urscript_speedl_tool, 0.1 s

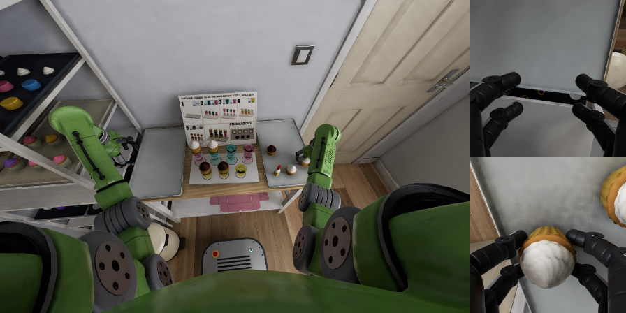R 387 743 456, 1 99 10, -100 0 5, 39, tips 19 -28 146, 18 27 146, -18 25 146, -18 -25 147. L -449 551 366, -2 98 21, 9 21 -97, 57, tips 18 36 147, 18 -36 147, -18 -36 147, -18 36 147. Base. Camera 781, 0 84 55, 100 0 0

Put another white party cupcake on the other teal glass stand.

speedl(in_tool([-0.005, -0.002, -0.064, 0.00, 0.00, 0.00]), a=5) # right
rq_move(206) # right
set_thumb([0.000, 0.000, 0.000]) # right
set_index([0.000, 0.000, 0.000]) # right
set_middle([0.000, 0.000, 0.000]) # right
set_ring([0.000, 0.000, 0.000]) # right
speedl(in_tool([0.000, 0.000, 0.000, 0.00, 0.00, 0.00]), a=5) # left
rq_move(141) # left
set_thumb([0.000, 0.000, 0.000]) # left
set_index([0.000, 0.000, 0.000]) # left
set_middle([0.000, 0.000, 0.000]) # left
set_ring([0.000, 0.000, 0.000]) # left
set_base([0.000, 0.000, 0.00])
